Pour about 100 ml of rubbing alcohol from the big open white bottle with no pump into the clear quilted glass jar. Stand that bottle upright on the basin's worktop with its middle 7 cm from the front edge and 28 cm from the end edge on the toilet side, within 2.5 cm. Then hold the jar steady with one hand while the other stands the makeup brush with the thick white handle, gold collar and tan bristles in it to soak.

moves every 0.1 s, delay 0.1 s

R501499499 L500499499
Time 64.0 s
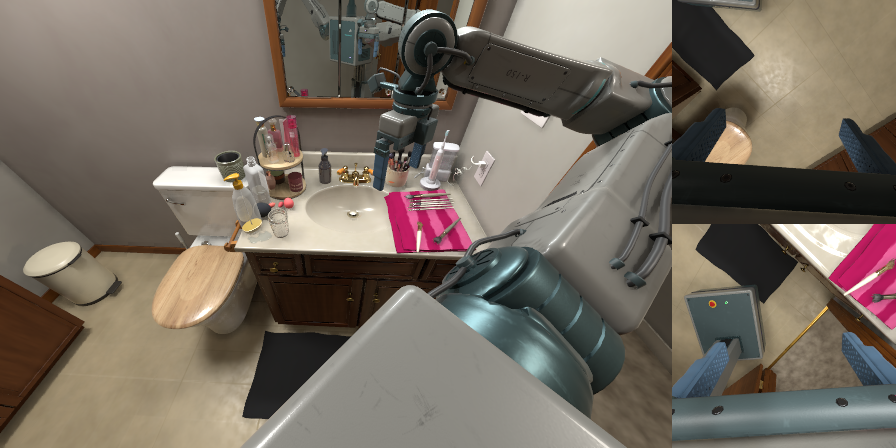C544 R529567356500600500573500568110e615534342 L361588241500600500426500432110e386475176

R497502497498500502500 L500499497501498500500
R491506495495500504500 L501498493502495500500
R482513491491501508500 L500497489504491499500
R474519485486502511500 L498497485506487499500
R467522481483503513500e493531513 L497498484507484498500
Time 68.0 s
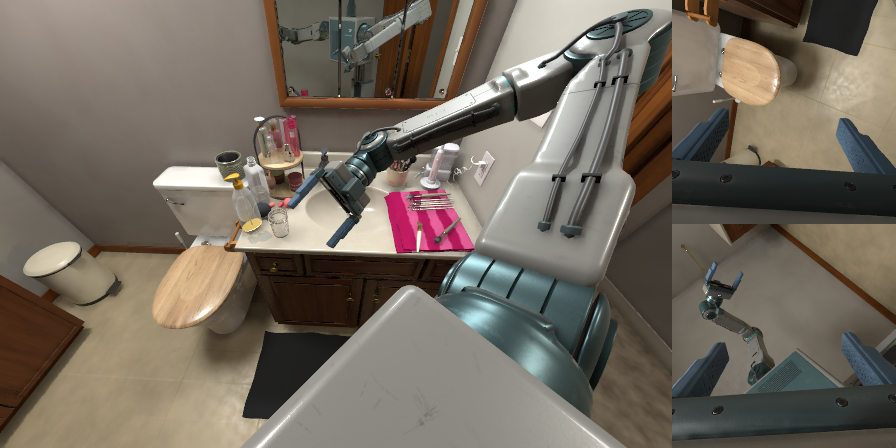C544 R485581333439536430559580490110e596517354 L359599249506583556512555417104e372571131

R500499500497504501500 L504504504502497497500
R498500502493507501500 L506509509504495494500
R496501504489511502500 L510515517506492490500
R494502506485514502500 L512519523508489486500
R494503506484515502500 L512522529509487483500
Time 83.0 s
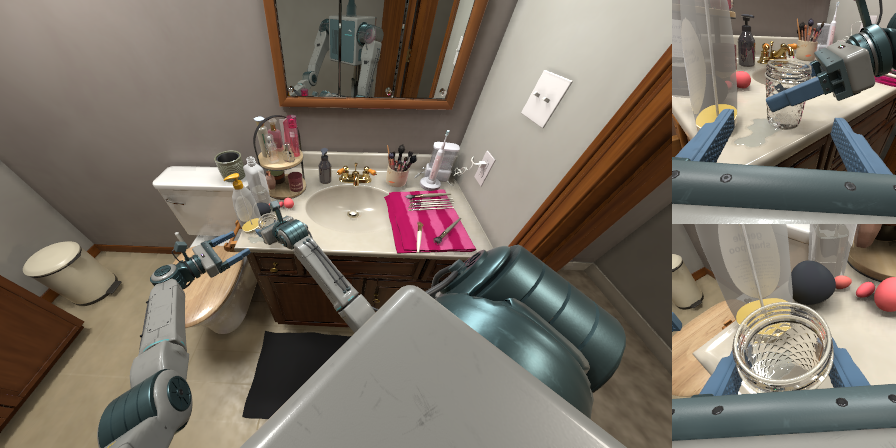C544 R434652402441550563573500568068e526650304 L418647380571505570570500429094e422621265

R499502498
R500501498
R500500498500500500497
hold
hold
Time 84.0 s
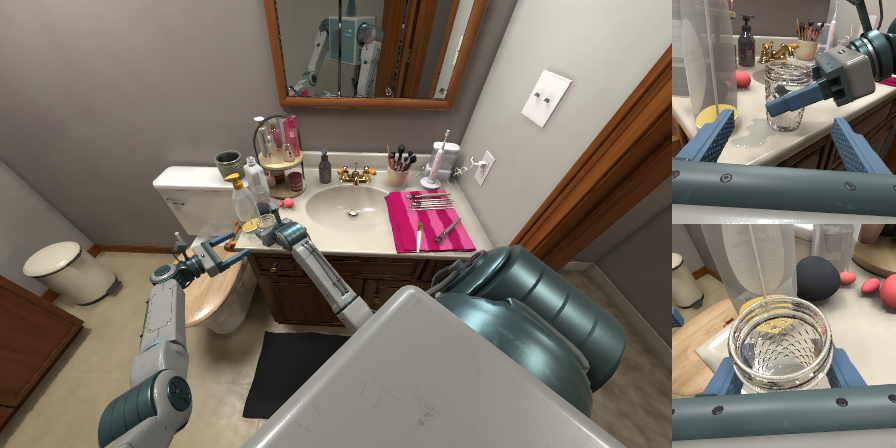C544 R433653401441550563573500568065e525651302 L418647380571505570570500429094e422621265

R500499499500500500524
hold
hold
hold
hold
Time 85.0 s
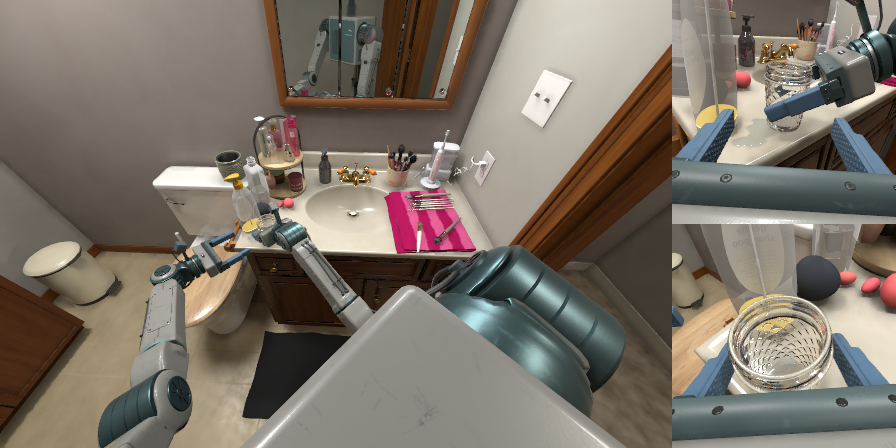C544 R433653401441550563573500568089e525651302 L418647380571505570570500429094e422621265

R504472495502500501500
R505464495503500502500
R503458496503500503500
R502456499503500503497
R504460507503500503500
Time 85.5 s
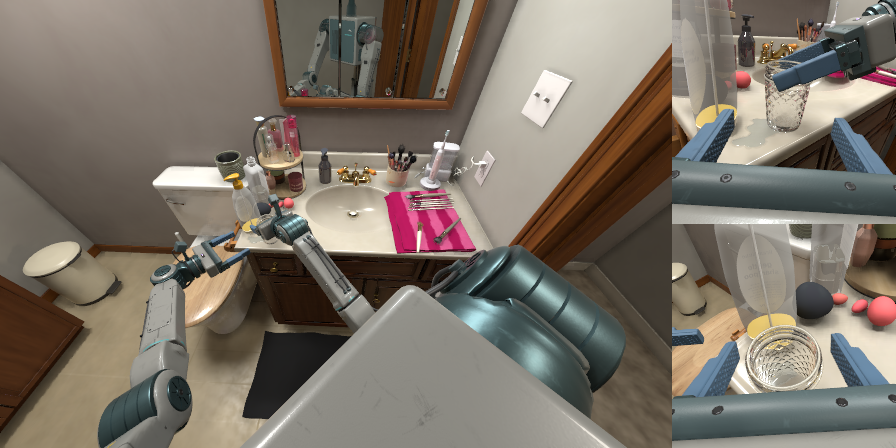C544 R434640400440547565573500568089e525650303 L418647380571505570570500429094e422621265

R507465516504500503500
R512474526504500503500
R515483532504500503500
R516492536503500503497
R515497537503499503500
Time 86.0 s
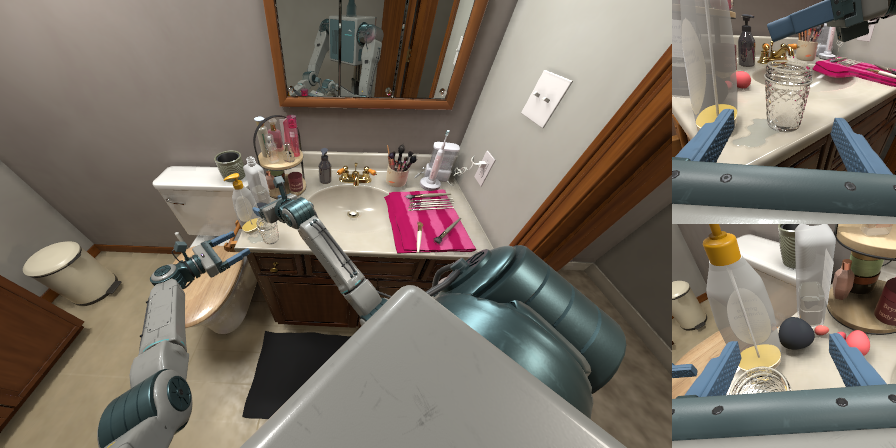C544 R438629409438541567573500568082e528647313 L418647380571505570570500429094e422621265

R511499537503499503497
R505501537503499503500
R495503535
R485506533
R478508530
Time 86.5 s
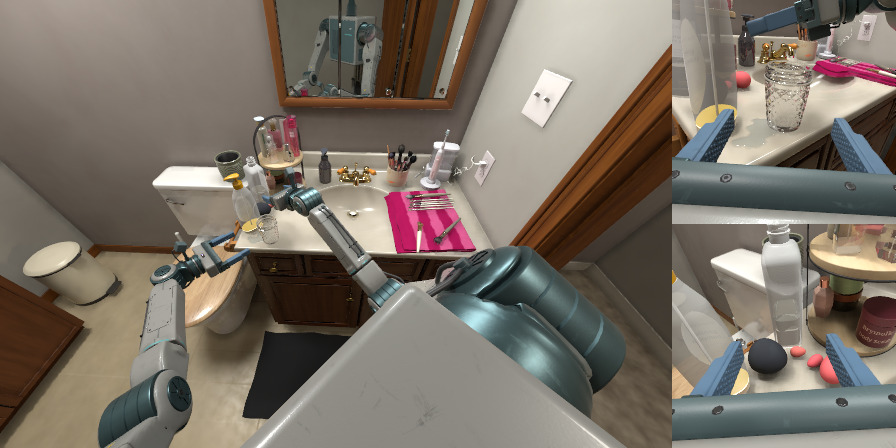C544 R440630425435536567572500569080e534643324 L418647380571505570570500429094e422621265

R476510528
R479509523500500500497
R484507517
R490503509500500500497
hold
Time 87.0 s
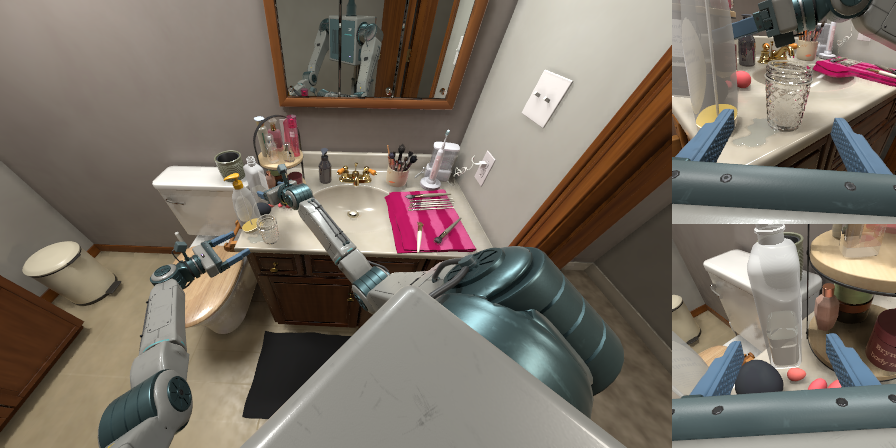C544 R432634436435536567572501569080e523638330 L418647380571505570570500429094e423621264

hold
hold
hold
hold
hold
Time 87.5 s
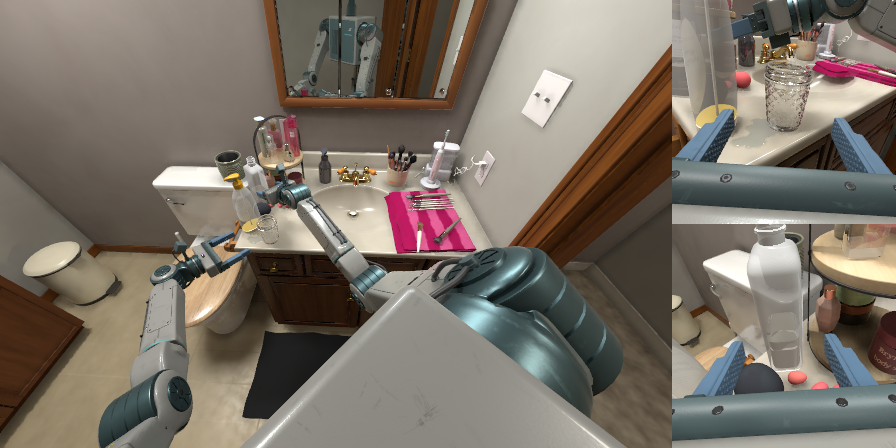C544 R431634436435536567572500569077e522637331 L418647380571505570570500429094e422621264

R497499502501500500500
R492500506
R487502511501501500500
R482502515501501501500
R481503518
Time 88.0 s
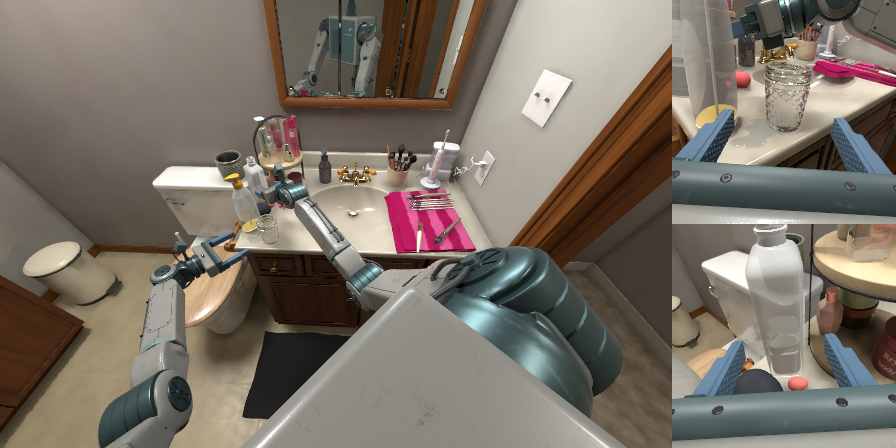C544 R428635439436535568573500569077e519636332 L418647380571505570570500429094e422621265

R481502519501501501500
R481503519
R480502519
R480501520
R481500519
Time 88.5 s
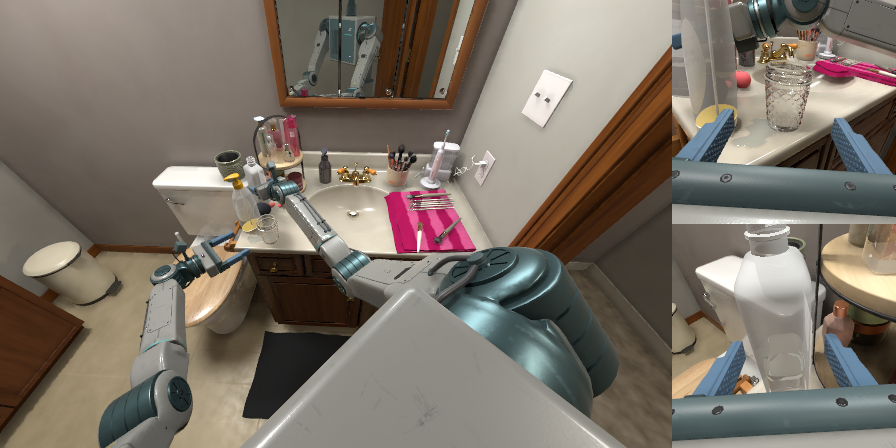C544 R420637448436534569573500568077e510629337 L418647380571505570570500429094e422621264

R484500516
R487499511
hold
R497497501
hold
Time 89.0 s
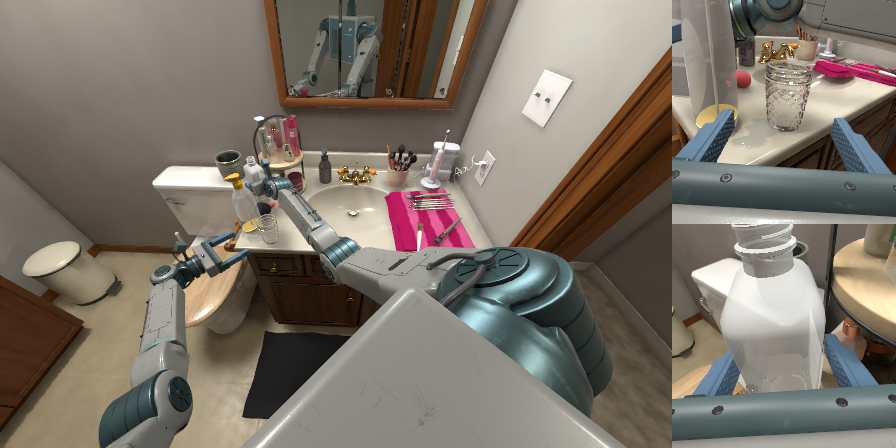C544 R414638454436534569573500568077e502621342 L418647380571505570570500429094e423621264

R500497499
hold
hold
R500498499500500500495
hold
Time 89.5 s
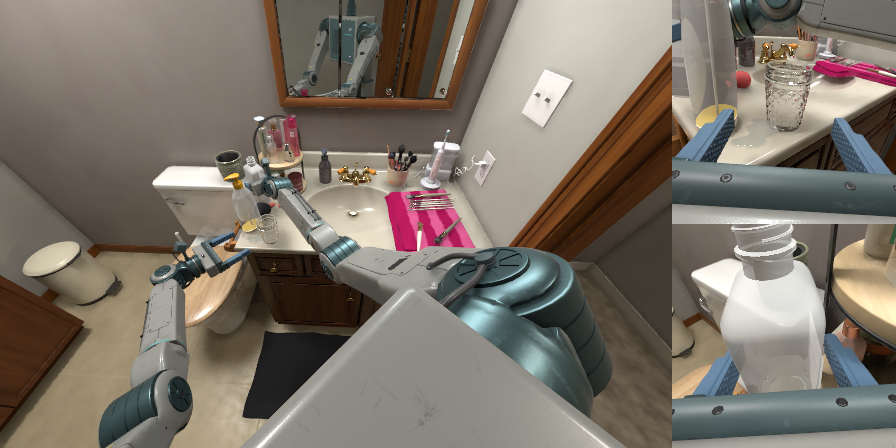C544 R414638454436534569573500568077e502621342 L418647380571505570570500429094e423621264

hold
hold
R500498498
R500498498500500500495
hold
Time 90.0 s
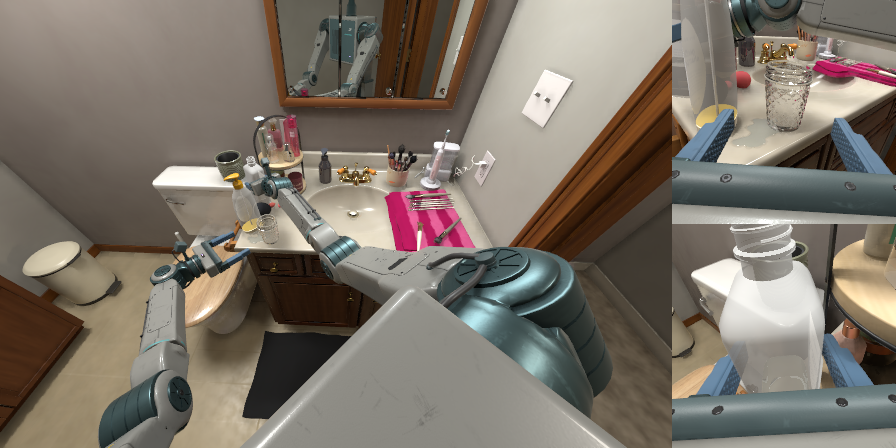C544 R414638454436534569573500568066e502621342 L418647380571505570570500429094e423621264

R500498498500500500495
hold
R500498498500500500495
hold
R501498498500500500495
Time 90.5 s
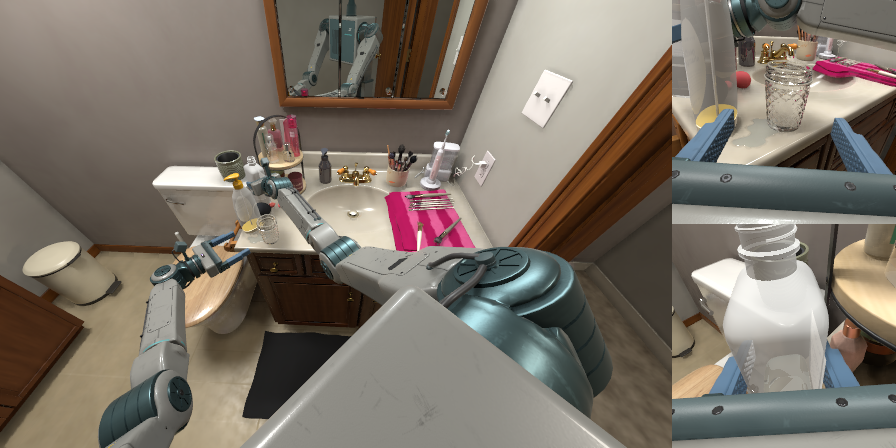C544 R414638454436534569573500568057e502621342 L418647380571505570570500429094e423621264

hold
hold
hold
R500498499500500500495
hold
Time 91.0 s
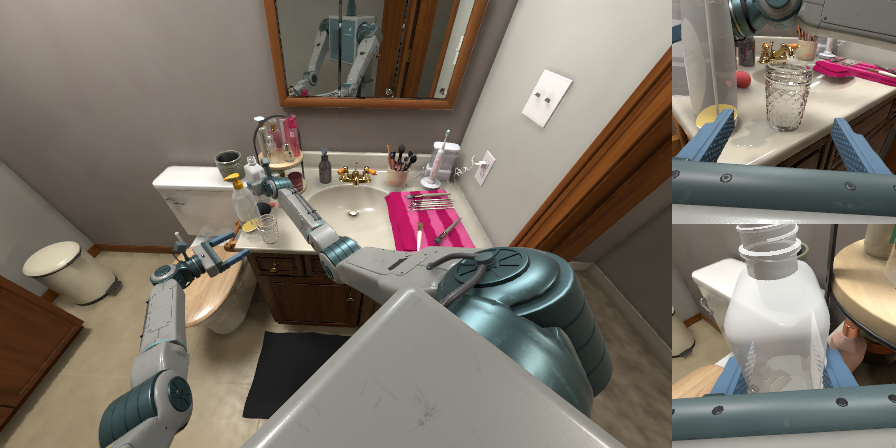C544 R414638454436534569573500568055e502621342 L418647380571505570570500429094e423621264

hold
hold
R500494498
R499488497
R498480496
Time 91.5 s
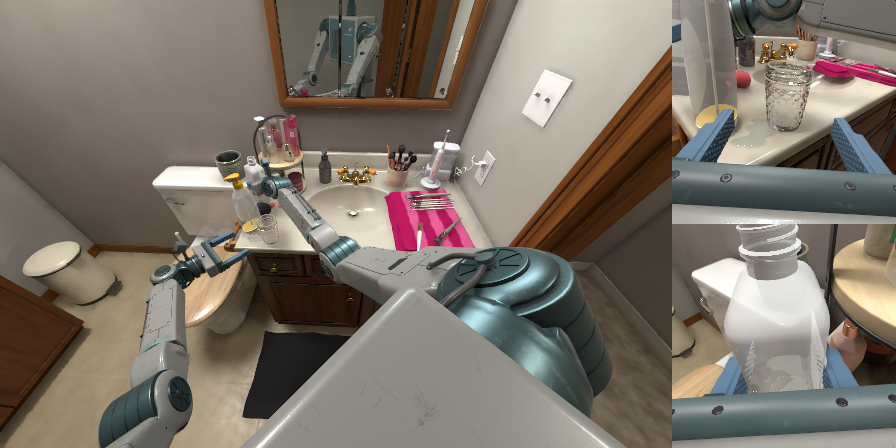C544 R414638454436535569573501568055e502621342 L418647380571505570570500429094e423621264

R497472494501500500500
R498468493
R500467493
R503469494
R506470493
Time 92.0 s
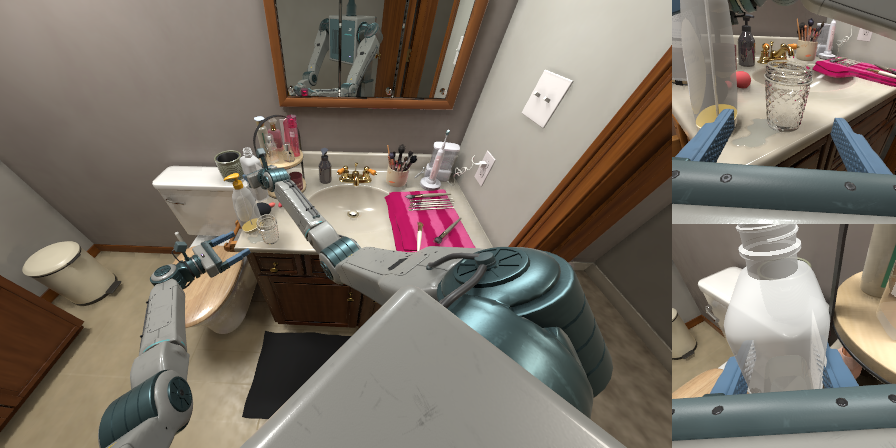C544 R413627452436535569573500568055e502621342 L418647380571505570570500429094e423621264

R509473490
R513475486
R516478483
R518481482
R520486481
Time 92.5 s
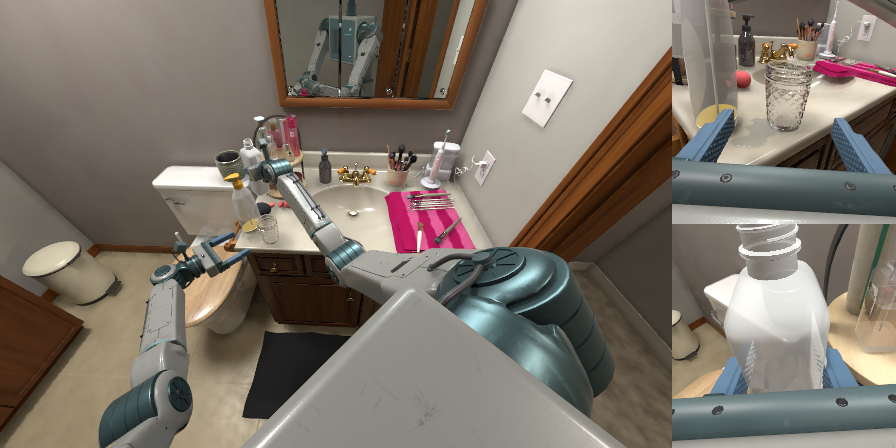C544 R418618447436535569573500568055e506624341 L418647380571505570570500429094e423621264

R522491481
R522494481
R522496481
R522497480
R522497480
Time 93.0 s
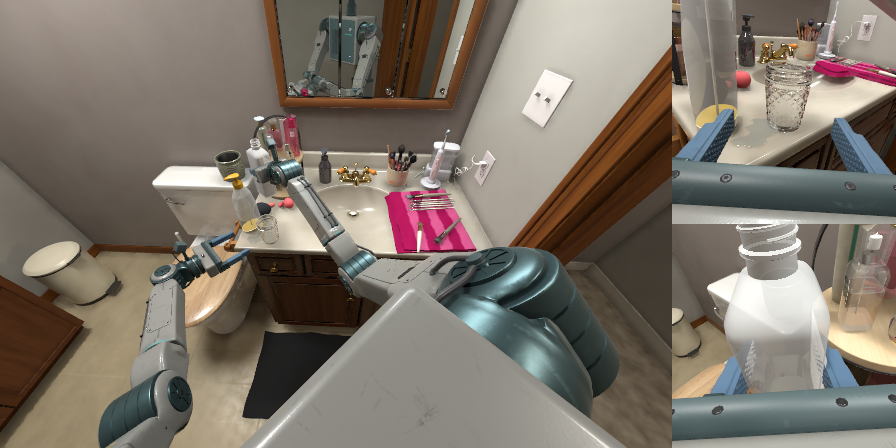C544 R427615440436534569573500568055e514630338 L418647380571505570570500429094e422621264

R522497480501500499500
R523498481502500498500
R525498482503500497500
R525499483505500496500
R525500484505500495500
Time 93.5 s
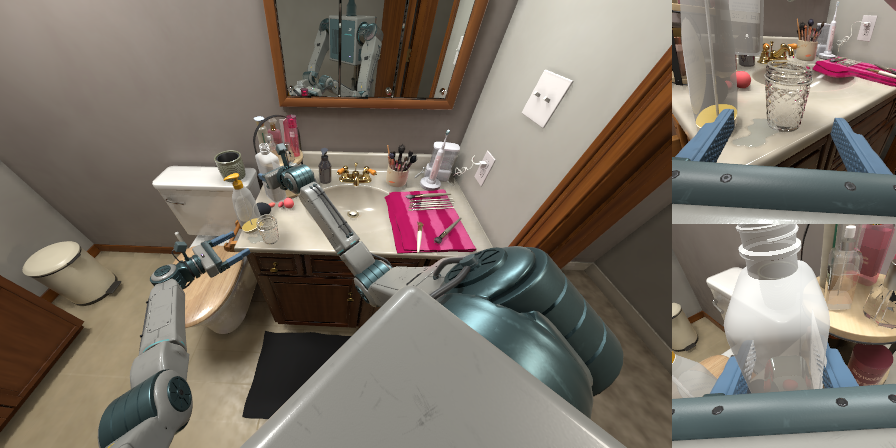C544 R437615433437535570573497568055e525635334 L418647380571505570570500429094e422621264

R524501484506500494500
R522501485507500492500
R519502485508500491500
R516503486509500490500
R514504486510500489500
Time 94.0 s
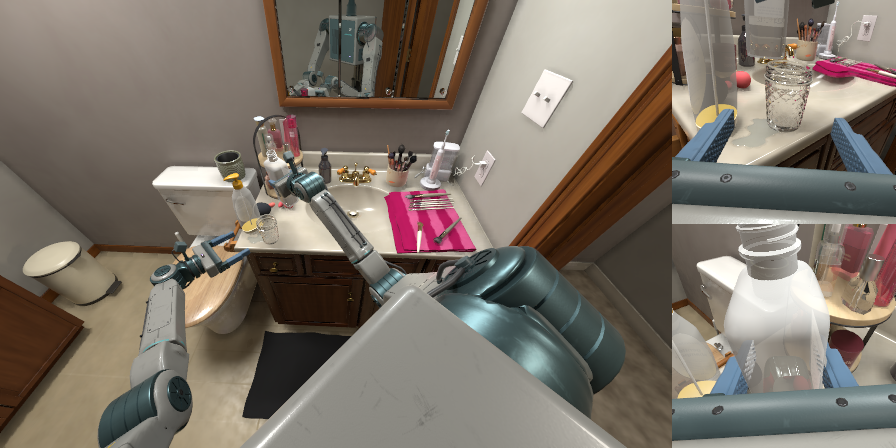C544 R446616427441534573572482567055e535639330 L418647380571505570570500429094e422621264

R513505487511500489500
R512507487510500489500
R510507489510500489500
R509507491510500489500
R507506493511500489500
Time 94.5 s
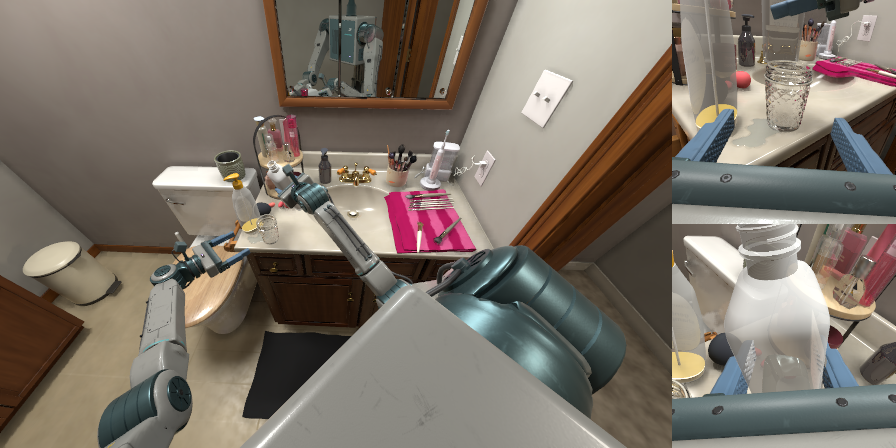C544 R452620422446532578568461563055e539643324 L418647380571505570570500429094e422621264

R506506495511500489500
R504506496510500489500
R503506496510500489500
R502506496510500489500
R502505497510500489500
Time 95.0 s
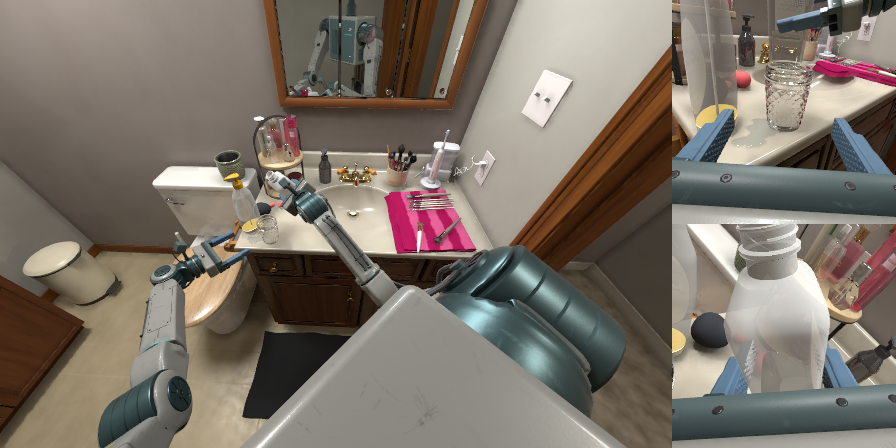C544 R454624421451529582560442556055e540645319 L418647380571505570570500429094e422621264

R501505497511500489500
R501505497510500489500
R501506497511500489500
R501505497510500489500
R500506497511500489500
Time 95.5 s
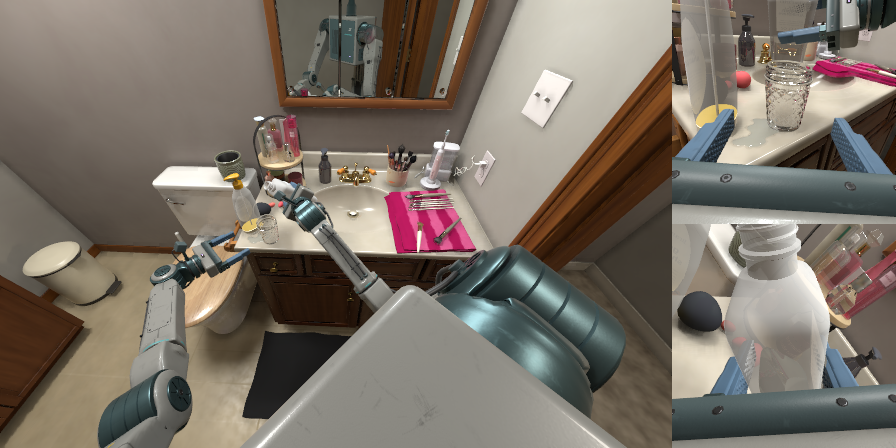C544 R454627421455523586549426546055e539648314 L418647380571505570570500429094e422621264

R500505497510500489500
R500505498511500488500
R500505498510500488500
R500506498510500489500
R500506498510500489500
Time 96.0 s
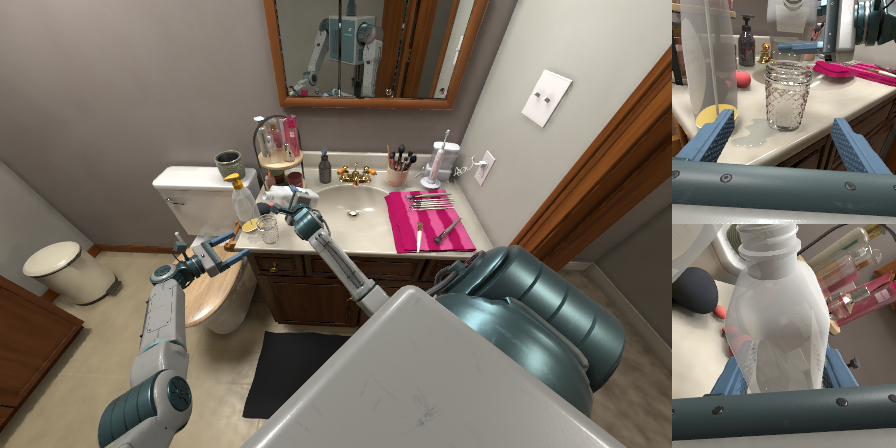C544 R454630420458517589535413534055e537649310 L418647380571505570570500429094e422621264

R500505498509500491500
R500503498507500493500
R500501498504500496500
hold
R500498498501500499500
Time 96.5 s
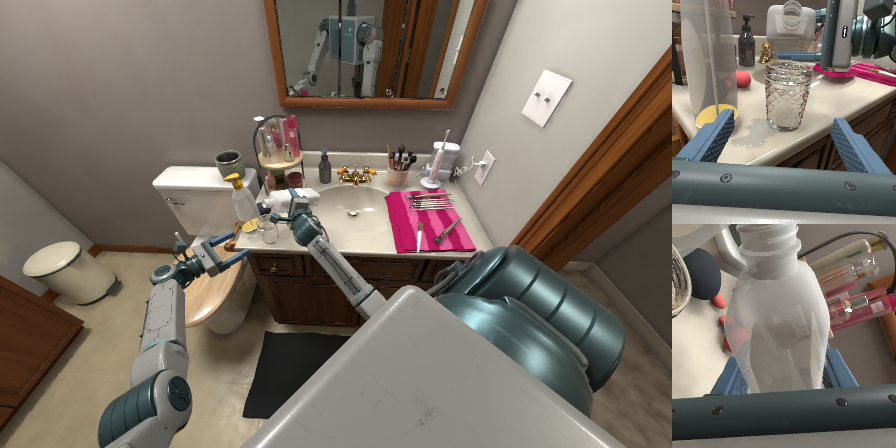C544 R454633420460513591526407525055e537650307 L418647380571505570570500429094e422621264

R500498498501500499500
hold
hold
hold
R501497498501500499500
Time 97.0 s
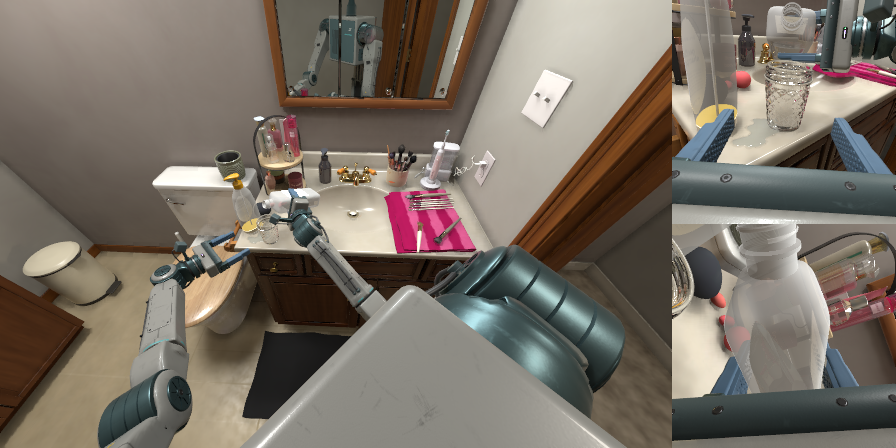C544 R454633420460513591525406524055e536650307 L418647380571505570570500429094e422621264

R501498498502500499500
R501499498503500498500
R501500499503500497500
R501500499504500496500
R501500499504500496500
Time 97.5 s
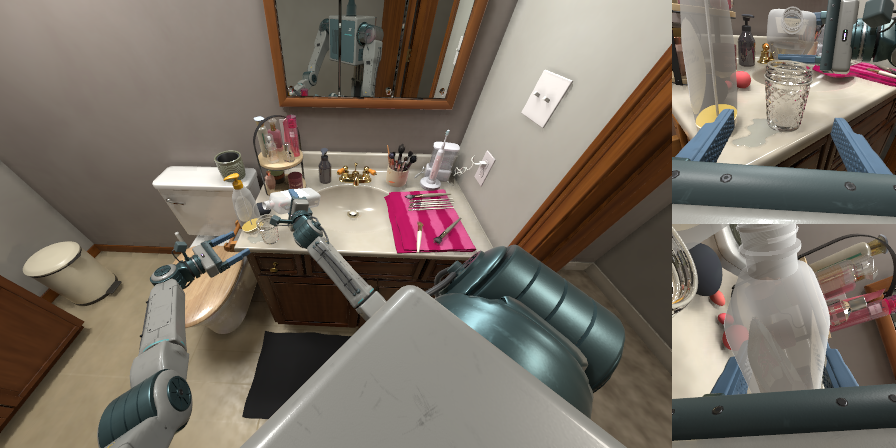C544 R455633420460511591523405522055e537650306 L418647380571505570570500429094e422621264

R501500498504500496500
R500500498504500495500
R500499499505500495500
R500498499505500495500
R501498500505500495500
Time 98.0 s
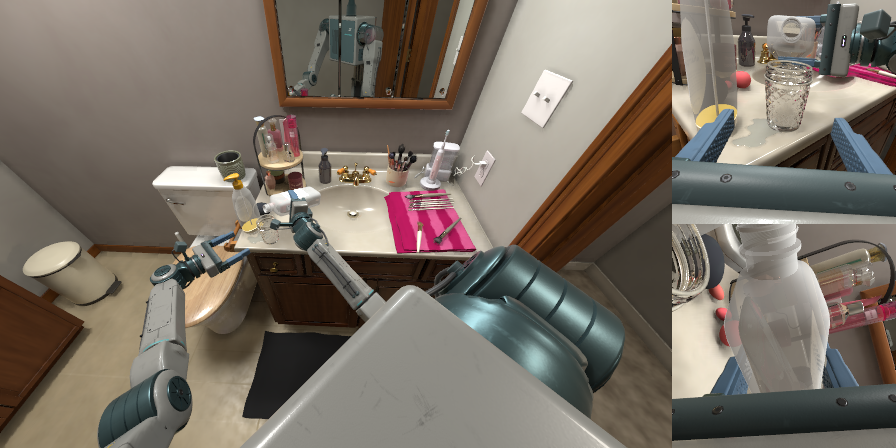C544 R455634420461508592516403516055e537651305 L418647380571505570570500429094e422621264

R501498499505500495500
R501497499504500495500
R500496498504500496500
R500495498504500496500
R500496498504500497500
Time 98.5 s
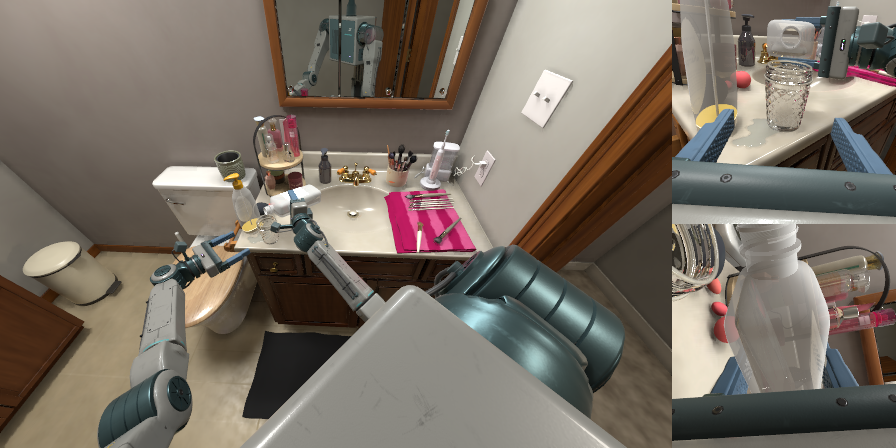C544 R455634420461506592510401510055e537651305 L418647380571505570570500429094e422621264

R500496499503500497500
R500497499502500498500
R500496499
hold
hold
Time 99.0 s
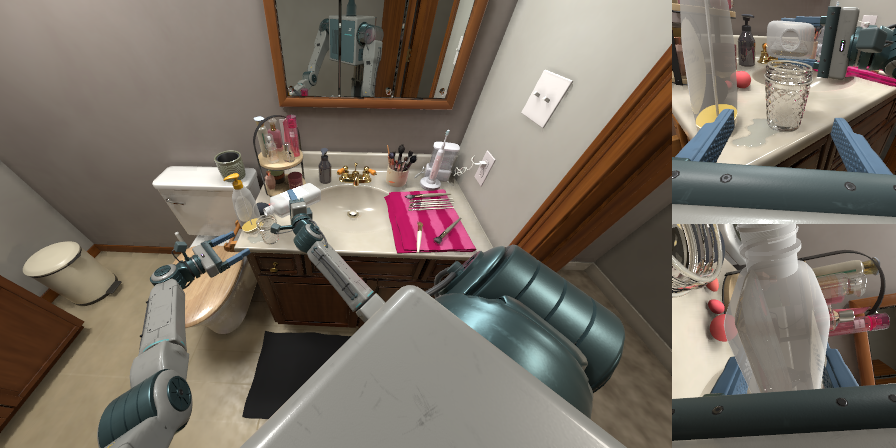C544 R455634420461504592507400507055e537651305 L418647380571505570570500429094e422621264

hold
hold
hold
hold
hold
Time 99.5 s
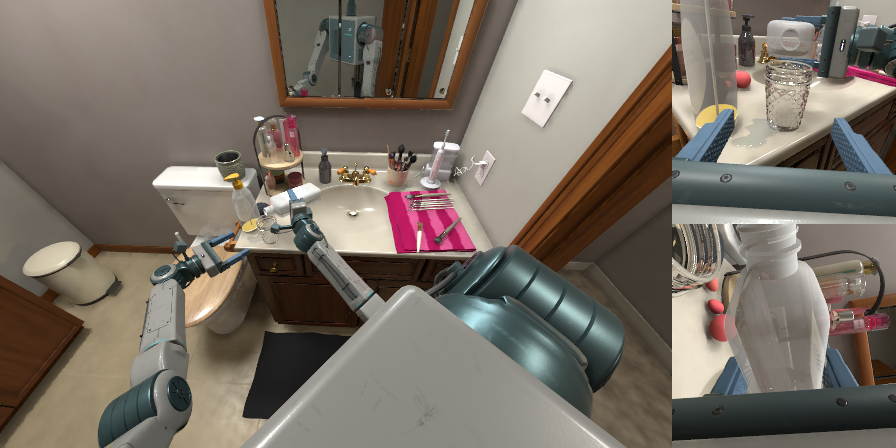C544 R455634420461504592507400507055e537651305 L418647380571505570570500429094e422621264

hold
hold
hold
hold
hold
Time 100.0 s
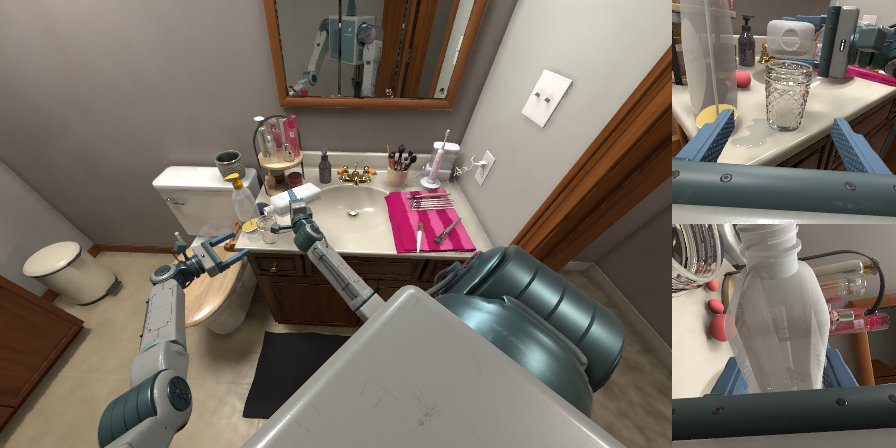C544 R455634420461504592507400507055e537651305 L418647380571505570570500429094e422621265

R500498498501500499500
hold
R500497498
hold
R500496499501500499500
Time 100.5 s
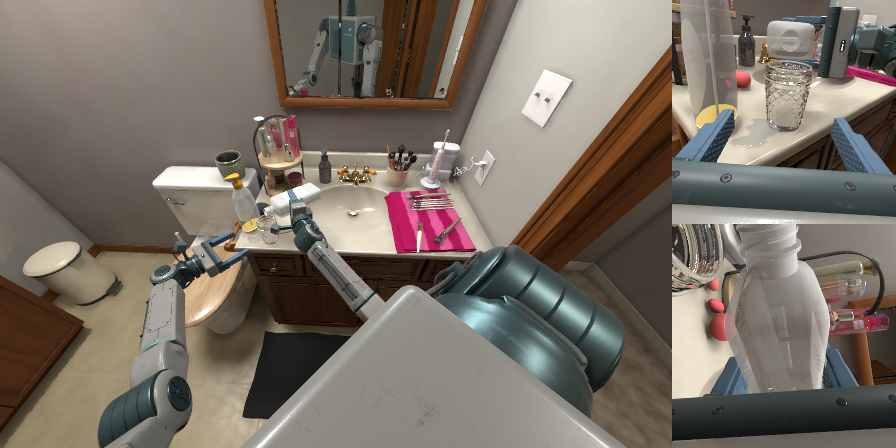C544 R455634420461504592506400507055e537651305 L418647380571505570570500429094e422621265

R500497499502500499500
R500497499
R500497499502500499500
R500496498
R500495498502500498500
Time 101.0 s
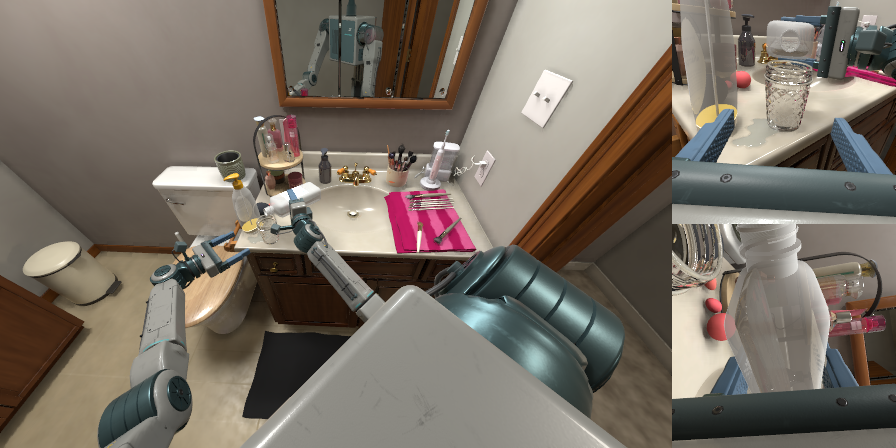C544 R455633421462503592505400505055e537651305 L418647380571505570570500429094e422621264

hold
R500496498502500498500
R500496498
R500496498502500498500
hold
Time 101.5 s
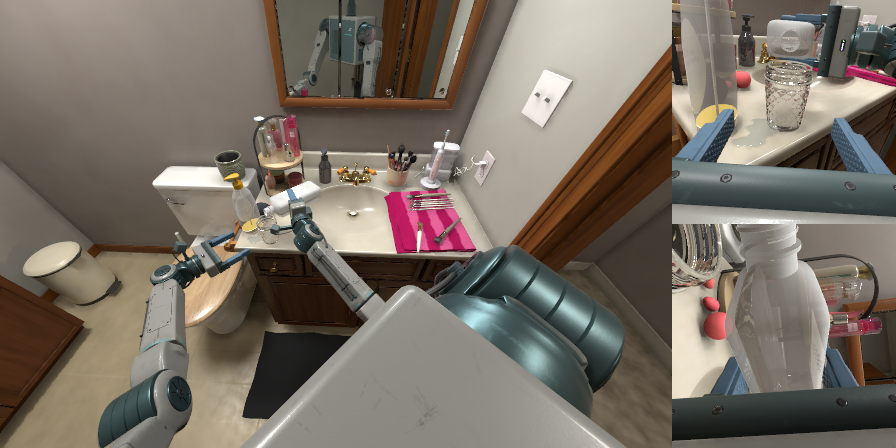C544 R455632420462502592503400503055e537651305 L418647380571505570570500429094e422621264

R500496498
R500496499501500499500
hold
R500496499
hold
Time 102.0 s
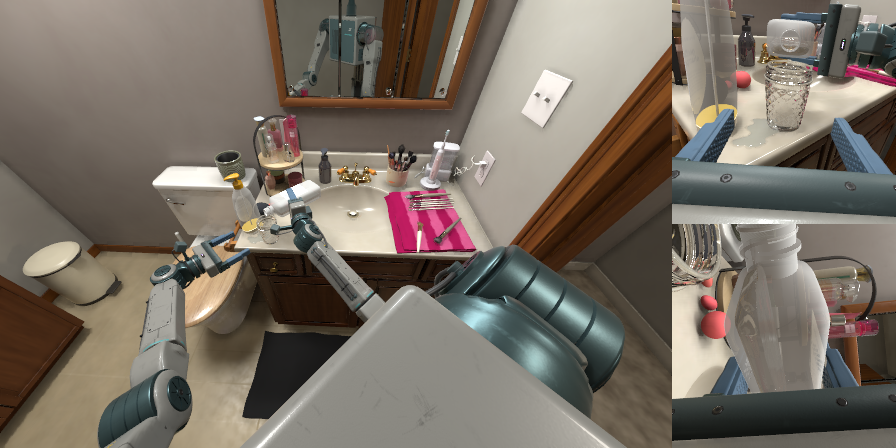C544 R455632420462501592501400502055e537651305 L418647380571505570570500429094e422621265

hold
hold
hold
hold
hold
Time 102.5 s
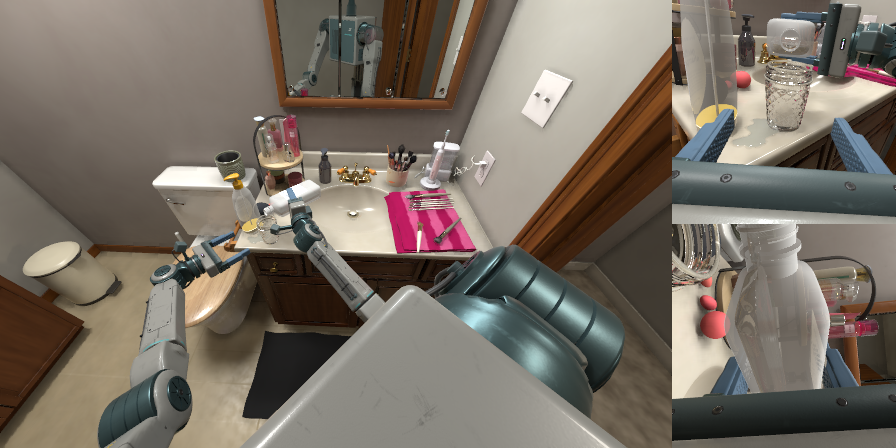C544 R455632420462501592501400502055e537651305 L418647380571505570570500429094e422621264

hold
hold
hold
hold
hold
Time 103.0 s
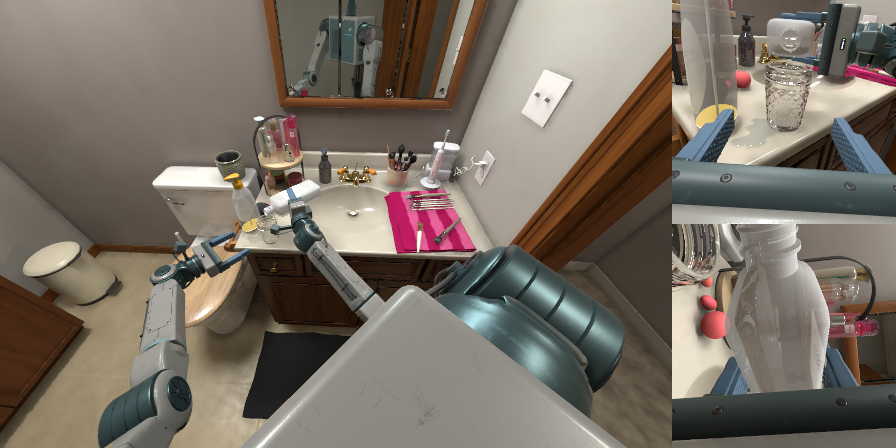C544 R455632420462501592501400502055e537651305 L418647380571505570570500429094e422621264

hold
hold
hold
hold
hold
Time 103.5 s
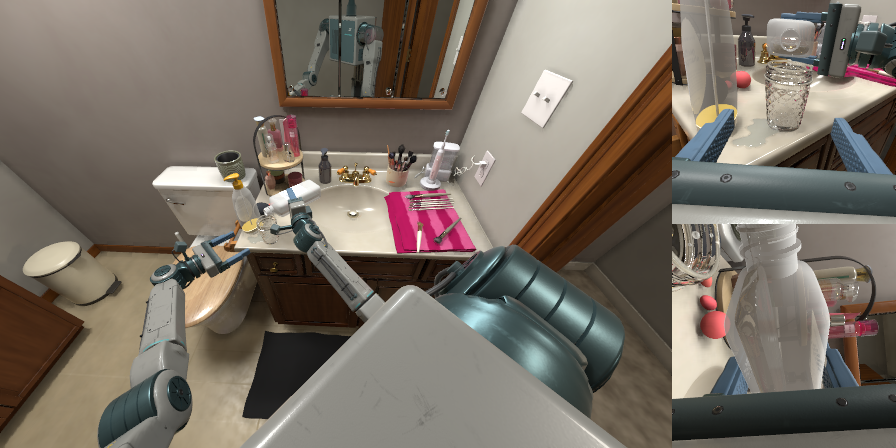C544 R455632420462501592501400502055e537651305 L418647380571505570570500429094e422621264

hold
hold
hold
hold
hold
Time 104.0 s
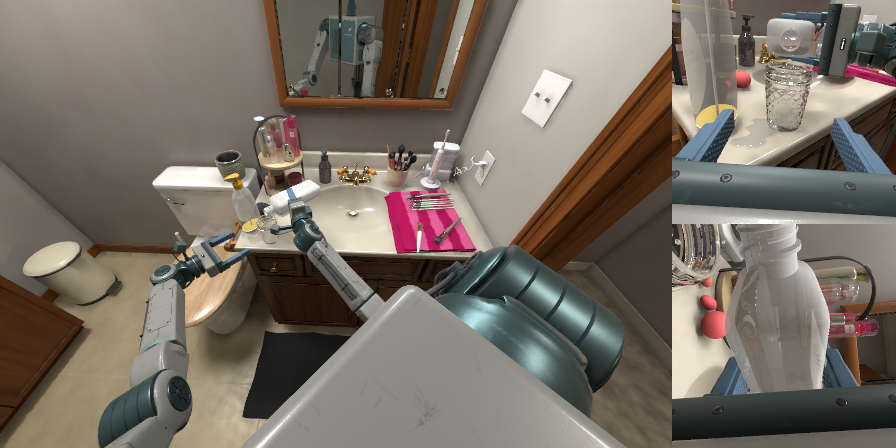C544 R455632420462501592501400502055e537651305 L418647380571505570570500429094e422621264

hold
hold
hold
hold
hold
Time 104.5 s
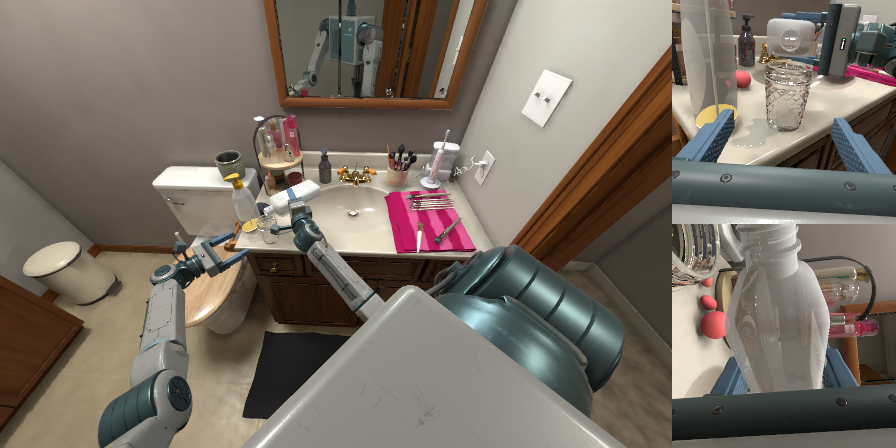C544 R455632420462501592501400502055e537651305 L418647380571505570570500429094e422621264

hold
hold
hold
hold
hold
